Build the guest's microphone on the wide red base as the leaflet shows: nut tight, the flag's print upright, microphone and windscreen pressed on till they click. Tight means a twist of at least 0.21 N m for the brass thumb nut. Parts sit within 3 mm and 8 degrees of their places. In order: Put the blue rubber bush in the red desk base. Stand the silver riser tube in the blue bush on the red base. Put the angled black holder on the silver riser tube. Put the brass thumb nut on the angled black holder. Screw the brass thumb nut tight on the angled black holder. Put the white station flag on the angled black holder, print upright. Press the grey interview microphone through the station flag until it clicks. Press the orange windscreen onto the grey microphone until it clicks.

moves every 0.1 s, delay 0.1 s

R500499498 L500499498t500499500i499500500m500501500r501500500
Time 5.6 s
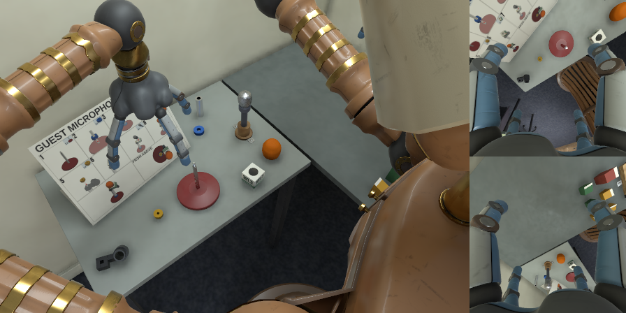C554 R617653465500600500434500425195t500390679i609500679m500609679r391500679e521592428 L449651378500600500566500575196t500610679i610500679m500390679r390500679e405585283

R493496498t500506500i494500500m500494500r506500500 L496505494500499500500t500494500i494500500m500506500r506500500
R482492497t500512500i489500500m500489500r511500500 L489515487500497500500t500488500i488500500m500512500r512500500
R468493496500499500500t500511500i489500500m500489500r511500500 L482525479500491500500t500489500i488500500m500512500r512500500
R455497495500498500500t500509500i489500500m500489500r511500500 L477530474501486500500t500491500i489500500m500511500r511500500
R449502495500497500500t500506500i489500500m500489500r511500500 L476532473501483500500t500494500i489500500m500511500r511500500
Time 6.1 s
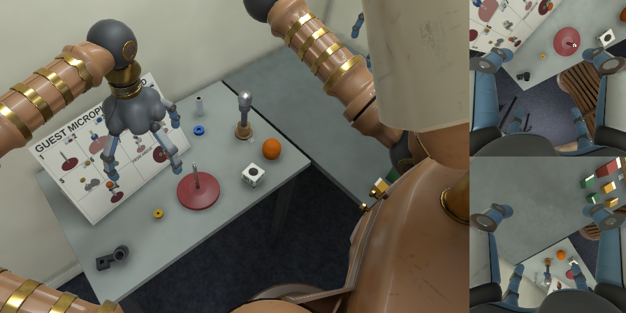C554 R604651465500600500435500424174t500403679i597500679m500597679r403500679e511592420 L441661370500600500556500583173t500597679i596500679m500404679r404500679e402589274

R449505496500497500500t500505500i489500500m500489500r511500500 L476532473500482500500t500495500i489500500m500511500r511500500
R450507497500498501500t500505500i489500500m500489500r511500500 L478532474500482500500t500495500i489500500m500511500r511500500
R450508497500498501500t500507500i489500500m500489500r511500500 L478532474500482500500t500493500i489500500m500511500r511500500
R450509496500497501500t500508500i489500500m500489500r511500500 L477532474500482500500t500492500i489500500m500511500r511500500
R450509496500497501500t500508500i489500500m500489500r511500500e475516466 L478533474500482500500t500491500i488500500m500512500r512500500
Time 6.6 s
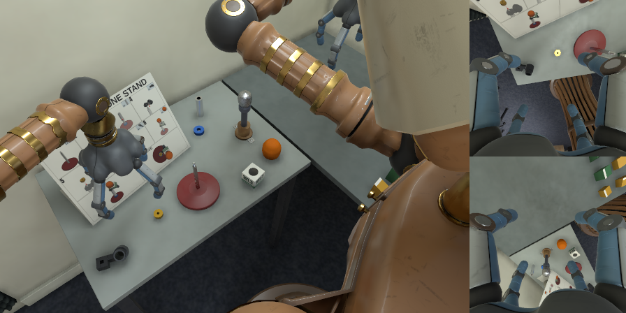C554 R572656464501600500440500420144t500415679i578500679m500578679r422500679e494598401 L426682355500600500519500598143t500585679i577500679m500423679r423500679e398596257

R450509496500497501500t500508500i489500500m500489500r511500500 L478533474500482500500t500491500i488500500m500512500r512500500
R450510497500497500500t500509500i489500500m500489500r511500500 L478534475500482501500t500491500i488500500m500512500r512500500
R450511497500497501500t500509500i488500500m500488500r512500500 L479535476500482501500t500491500i495500500m500505500r505500500
R451511497500498501500t500509500i488500500m500488500r512500500 L480535477500482500500t500491500i495500500m500505500r505500500
R451511497500498501500t500509500i488500500m500488500r512500500 L482536479501482500500t500490500
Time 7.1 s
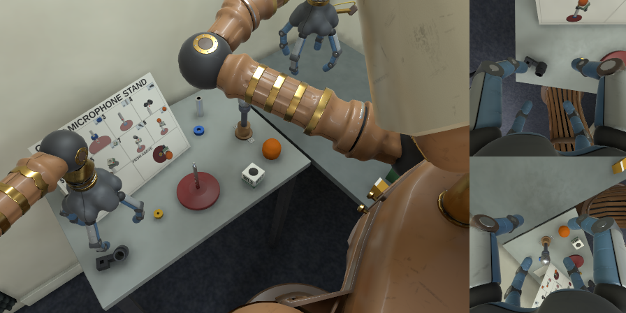C554 R543662462501600500443501418113t500428679i561500679m500561679r439500679e482606382 L414702342501600500484500599117t500571679i565500679m500435679r435500679e396605243

R451511497500497501500t500511500i487500500m500487500r513500500 L484537481501483501500t500498499i494500499m500506499r506500499
R452512497500497501500t500512500i487500500m500487500r513500500 L488533486500485501500t500490499i482500497m500518497r518500497
R452514498500497501500t500512500i487500500m500487500r513500500 L494526493500489501500t500496500i501500500m500499500r499500500
R453516498500497501500t500513500i487500500m500487500r513500500 L499516497500494501500t500491499i494500499m500506499r506500499
R453517498500498501500t500513499i488500499m500488499r512500499e495515482 Lt500501500i509500501m500491501r491500501
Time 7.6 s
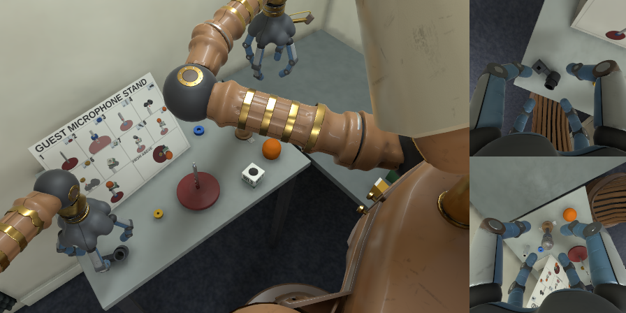C554 R517669461501600500448501415079t500445679i544500679m500544679r456500679e477612367 L409716337500600500463500593101t500562679i558500678m500442678r442500678e395614238

R454518498500498501500t500513499i494500499m500494499r506500499e496515484
R455520497500497501500t500513500i496500500m500496500r504500500e497514486 L501498500500500500500
R456523497500497501500t500508500i499500500m500499500r501500500 L501499500
R456525498501497501500t500504498i488500496m500488496r512500496
R458528498501497501500t500502500i499500500m500499500r501500500
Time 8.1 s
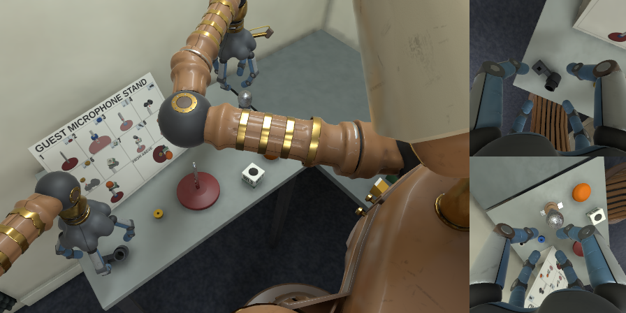C554 R491682460501600500452500412054t500461678i535500678m500535678r465500678e475620358 L408716337500600500463500593107t500563678i563500678m500437678r437500678e396614238

R462531499500498501500t500504499i495500498m500495498r505500498
R465534499500498502500t500511497i489500495m500489495r511500495
R467538499501497502500t500500501i503500501m500503501r497500501
R471541499501497501500t500500501i500500501m500500501r500500501
R477544499501498501500t500496502i509500504m500509504r491500504
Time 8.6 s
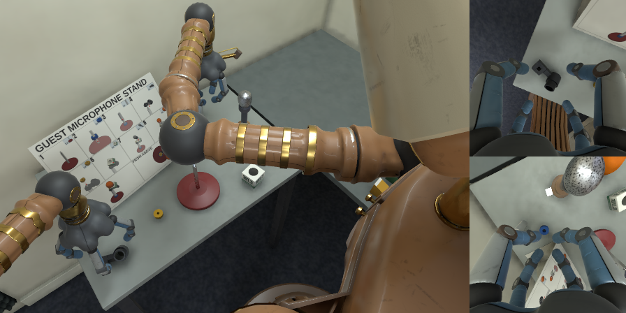C554 R470702459501600499456500410045t500466678i531500677m500531677r469500677e475630356 L408716337500600500463500593107t500563678i563500678m500437678r437500678e396614238

R483546500501498501500i505500502m500505502r495500502
R488548500500497501500
R494542501e505525506
R499531501501499501500e505522502
R502518501501499501500
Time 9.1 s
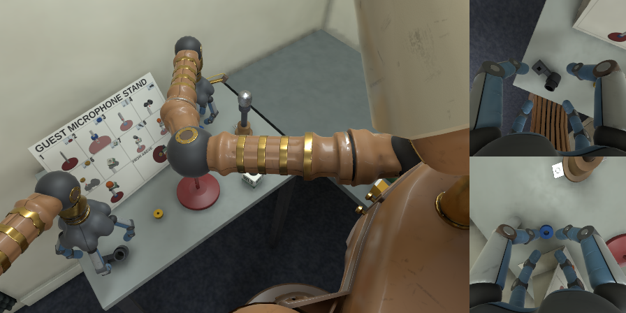C554 R464726459501600500460500408051t500465678i535500679m500535679r465500679e477642357 L408716337500600500463500593107t500563678i563500678m500437678r437500678e395613238

R502507500
hold
hold
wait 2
R502499501
R503498501 L503498500
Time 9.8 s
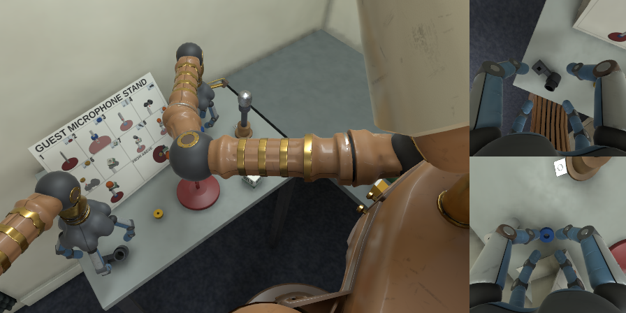C554 R464727459500600500460500408051t500465678i535500679m500535679r465500679e477644357 L408716337500600500463500593107t500563678i563500678m500437678r437500678e395614238

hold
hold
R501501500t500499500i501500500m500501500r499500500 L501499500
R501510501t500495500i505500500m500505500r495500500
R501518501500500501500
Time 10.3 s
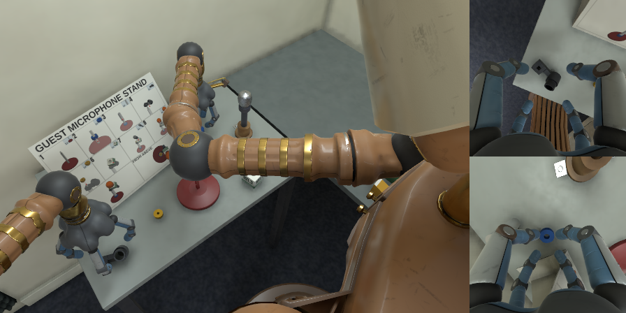C554 R464728459500600500460500408052t500464678i536500679m500536679r464500679e477644357 L409716337500600500463500593107t500563678i563500678m500437678r437500678e395613238

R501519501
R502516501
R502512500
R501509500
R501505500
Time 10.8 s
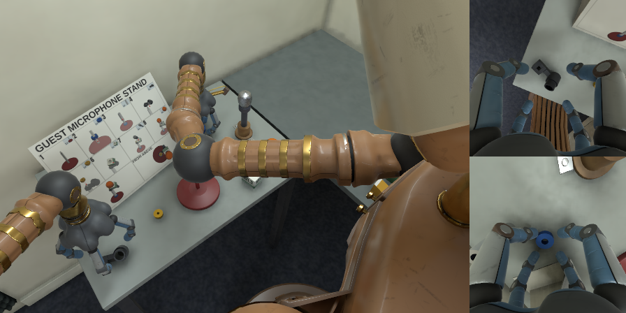C554 R464737460500600500460500408061t500460678i540500679m500540679r460500679e478648358 L409716337500600500463500593107t500563678i563500678m500437678r437500678e395613238

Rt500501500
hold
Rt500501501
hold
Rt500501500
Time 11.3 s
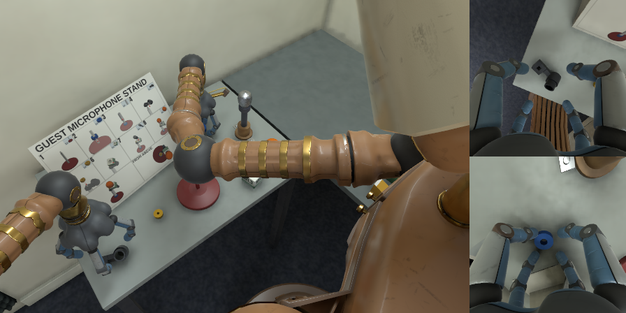C554 R464738460500600500460500408061t500460679i540500679m500540679r460500679e478649358 L409716337500600500463500593107t500563678i563500678m500437678r437500678e395613238

R502500501500501500500
R504500504500503500500
R506499506500504500500
R505499506500503500500
R504499504500502500500
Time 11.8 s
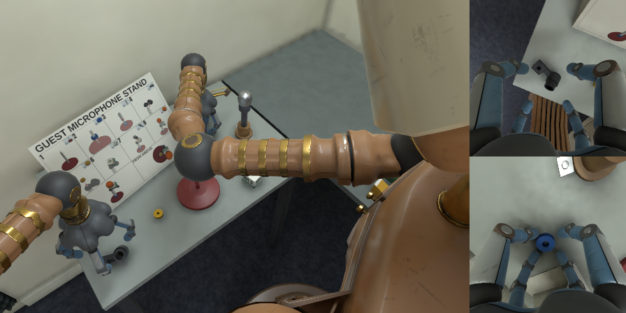C554 R465738462500600500456500410060t500461679i540500679m500540679r460500679e479648360 L409716337500600500463500593107t500563678i563500678m500437678r437500678e395613238

hold
hold
hold
Rt500505500i495500500m500495500r505500500
hold
Rt500505500i495500500m500495500r505500500
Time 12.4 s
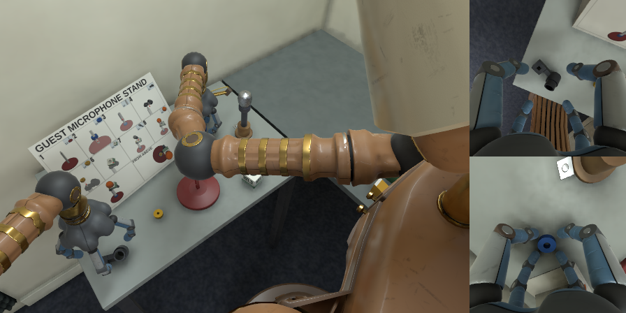C554 R466738462500600500455500411053t500464679i537500679m500537679r463500679e479648360 L409716337500600500463500593107t500563678i563500678m500437678r437500678e395613238

Rt500505500i495500500m500495500r505500500
Rt500505500i495500500m500495500r505500500
Rt500505500i495500500m500495500r505500500
Rt500505500i495500500m500495500r505500500
Rt500505500i495500500m500495500r505500500
